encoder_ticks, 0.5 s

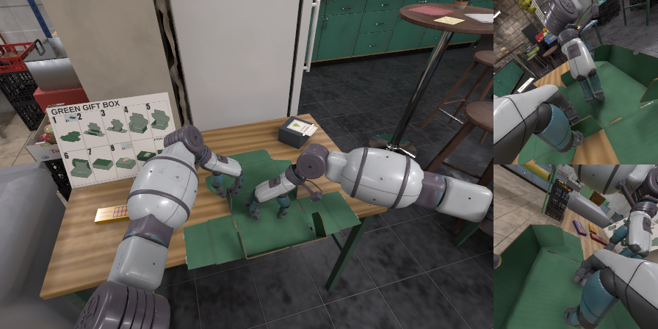R joints 70 30 -67 85 74 -54 -29, 718 3 803, 0 1 -100, 32 95 1, 56, tips 22 19 153, 30 96 155, 6 96 154. L joints 70 22 -42 62 75 -81 -66, 817 115 843, 0 4 -100, -6 100 4, 9, tips 21 -42 154, 30 -72 155, 6 -72 155. Torso joints 508. Base. Camera 243 205 1505, 71 -20 -68, -28 -96 -1
2845,2393,1285,3015,2895,1432,1718,56,22,19,153,30,96,155,6,96,154,2841,2293,1571,2753,2902,1131,1301,9,21,-42,154,30,-72,155,6,-72,155,508,0,0,2048

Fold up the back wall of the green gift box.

2830,2392,1286,3002,2899,1454,1695,58,20,19,153,31,99,156,6,96,154,2847,2290,1571,2744,2902,1131,1297,0,22,-61,149,30,-58,151,6,-63,153,507,0,0,2048
